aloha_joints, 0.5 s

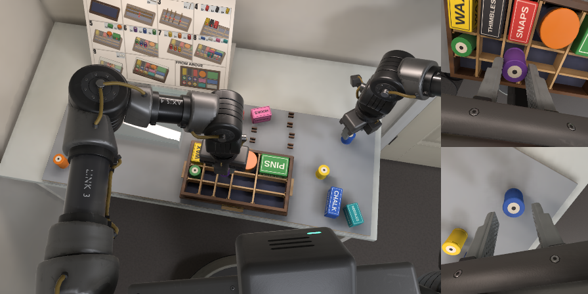R joints 91 38 -124 94 -56 -2 -59, 514 -328 79, 0 0 -100, 42 -91 0, 44. L joints 86 4 -110 102 -71 -8 -8, 427 34 110, 0 0 -100, -27 -96 0, 30. Torso joints 822. Base. Camera 103 57 1113, 35 -2 -93, -8 -100 -1
[1.510, 0.062, -1.917, 1.788, -1.238, -0.136, -0.132, 0.27, 1.586, 0.659, -2.170, 1.644, -0.984, -0.031, -1.029, 0.40, 0.822, 0.000, 0.000, 0.000]

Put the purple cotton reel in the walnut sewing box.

[1.469, 0.057, -1.936, 1.777, -1.224, -0.177, -0.116, 0.23, 1.586, 0.659, -2.170, 1.645, -0.985, -0.031, -1.028, 0.40, 0.822, 0.000, 0.000, 0.000]
